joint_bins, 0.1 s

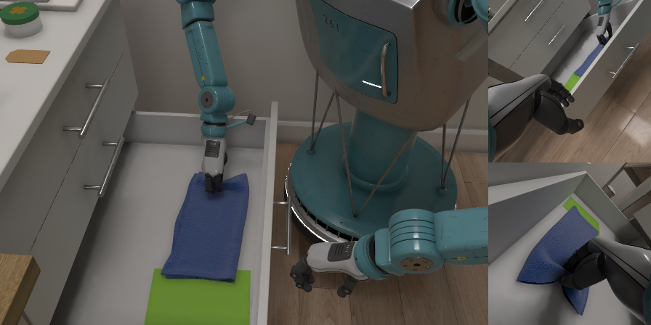R joints 37 51 -80 97 -13 -26 60, 374 -207 308, -6 -4 -100, 79 61 -7, 7, tips 15 33 125, 21 55 125, 4 55 125. L joints 68 70 -81 116 67 -30 -14, 478 234 495, 0 0 -100, -49 87 0, 41, tips 15 -19 124, 21 -74 125, 4 -75 125. Torso joints 22. Camera 861 479 1227, -45 -54 -71, -76 65 -1

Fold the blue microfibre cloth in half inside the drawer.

128 128 128 128 128 128 128 0 128 128 128 128 127 128 128 127 128 128 128 128 128 128 128 128 109 128 128 128 128 128 128 128 128 128 128
